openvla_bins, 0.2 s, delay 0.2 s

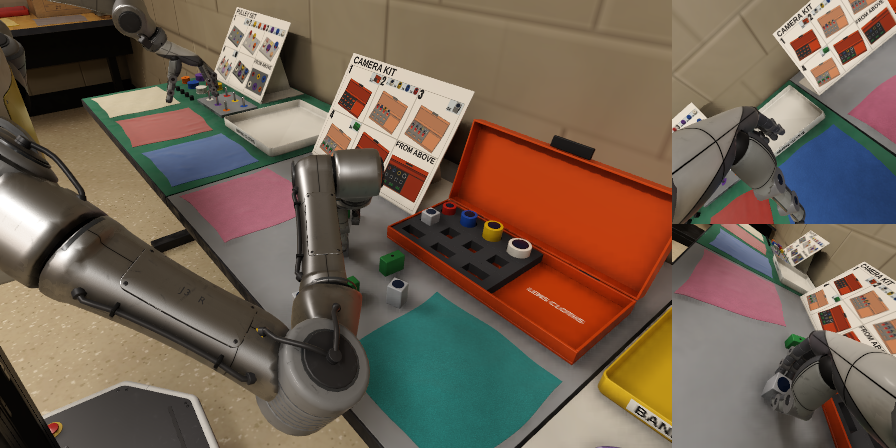R 11 29 937, 0 83 56, -8 -56 83, 24, tips 15 29 134, 25 69 135, 7 70 135, -11 44 66. L -388 -348 1247, 0 83 56, -85 29 -44, 104, tips 9 10 133, 25 -112 135, 6 -113 135, -11 -113 131. Base. Camera 585, 0 -83 -56

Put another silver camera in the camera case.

128 127 127 128 128 128 24 128 128 128 128 128 128 128 128 128 128 128 126 128 128 128 128 128 128 255 128 128 128 128 128 128 128 128 128 128 128 128 128 128 128
